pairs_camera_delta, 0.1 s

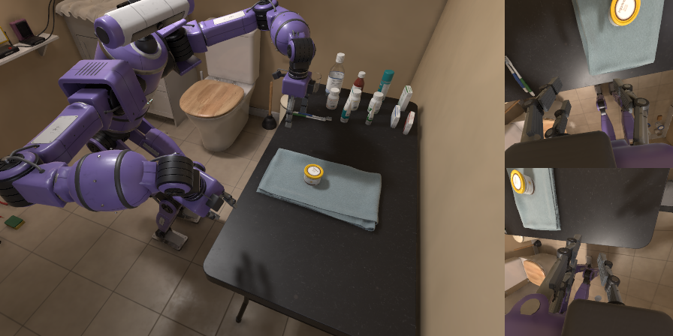R -93 109 795, 26 38 89, -54 82 -20, 40. L 151 -195 1060, 0 69 73, -38 67 -64, 94. Camera 833, 0 -69 -72

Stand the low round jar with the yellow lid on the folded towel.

done
